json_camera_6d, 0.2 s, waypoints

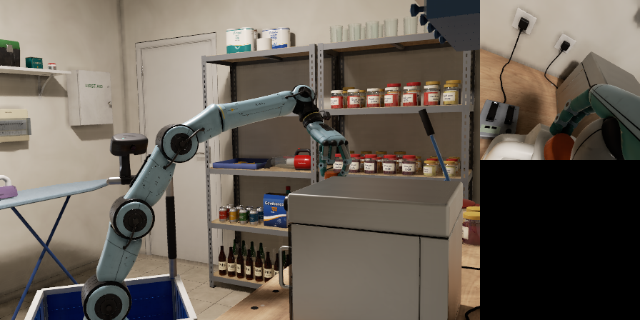R 291 39 1432, 3 100 9, 58 6 -81, 41, tips 8 26 147, 29 81 149, 10 89 149, -12 51 67, -26 50 60. Camera 470, -3 -99 -10
{"arm": {"position": [0.291, 0.039, 1.432], "rotation": [0.815, -0.080, 0.574, 0.578, 0.057, -0.814], "gripper": 0.041, "thumb": [0.008, 0.026, 0.147], "index": [0.029, 0.081, 0.149], "middle": [0.010, 0.089, 0.149], "ring": [-0.012, 0.051, 0.067], "little": [-0.026, 0.050, 0.060]}}

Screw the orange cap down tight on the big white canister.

{"arm": {"position": [0.290, 0.027, 1.431], "rotation": [0.794, -0.083, 0.602, 0.607, 0.063, -0.792], "gripper": 0.043, "thumb": [0.009, 0.024, 0.147], "index": [0.029, 0.083, 0.149], "middle": [0.010, 0.090, 0.149], "ring": [-0.013, 0.051, 0.066], "little": [-0.026, 0.050, 0.060]}}
